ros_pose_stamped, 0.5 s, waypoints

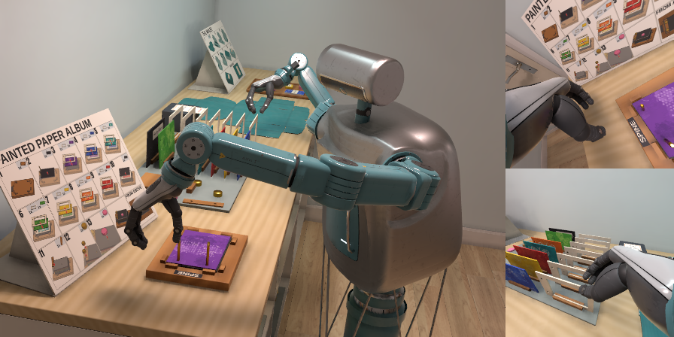R 213 -575 142, 30 57 -76, 88 -47 0, 12, tips 15 34 124, 21 61 125, 4 61 125. L 704 260 121, -19 6 -98, -93 30 20, 50, tips 15 -14 124, 21 -79 125, 4 -79 125. Base. Camera 933 1384 717, -32 -88 -35, -95 31 9
right_pose: {position: {x: 0.2129, y: -0.5748, z: 0.1416}, orientation: {x: -0.805, y: -0.485, z: -0.293, w: 0.177}}
right_gripper: {position: 0.0122}
right_thumb: {thumb_x: 0.0151, thumb_y: 0.0338, thumb_z: 0.1239}
right_index: {index_x: 0.0209, index_y: 0.0611, index_z: 0.1249}
right_middle: {middle_x: 0.0041, middle_y: 0.0609, middle_z: 0.1253}
left_pose: {position: {x: 0.7036, y: 0.2604, z: 0.1207}, orientation: {x: 0.587, y: -0.803, z: -0.083, w: 0.060}}
left_gripper: {position: 0.0501}
left_thumb: {thumb_x: 0.0151, thumb_y: -0.0142, thumb_z: 0.1241}
left_index: {index_x: 0.0210, index_y: -0.0793, index_z: 0.1252}
left_middle: {middle_x: 0.0044, middle_y: -0.0793, middle_z: 0.1251}
base: {forward: 0.0000, left: 0.0000, turn_left: 0.000}

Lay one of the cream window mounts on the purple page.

right_pose: {position: {x: 0.2121, y: -0.5759, z: 0.1146}, orientation: {x: -0.805, y: -0.485, z: -0.293, w: 0.177}}
right_gripper: {position: 0.0128}
right_thumb: {thumb_x: 0.0147, thumb_y: 0.0327, thumb_z: 0.1248}
right_index: {index_x: 0.0209, index_y: 0.0604, index_z: 0.1255}
right_middle: {middle_x: 0.0041, middle_y: 0.0604, middle_z: 0.1256}
left_pose: {position: {x: 0.7032, y: 0.2606, z: 0.1208}, orientation: {x: 0.587, y: -0.803, z: -0.083, w: 0.060}}
left_thumb: {thumb_x: 0.0153, thumb_y: -0.0140, thumb_z: 0.1240}
left_index: {index_x: 0.0210, index_y: -0.0794, index_z: 0.1251}
left_middle: {middle_x: 0.0044, middle_y: -0.0789, middle_z: 0.1251}
base: {forward: -0.0001, left: 0.0000, turn_left: 0.000}
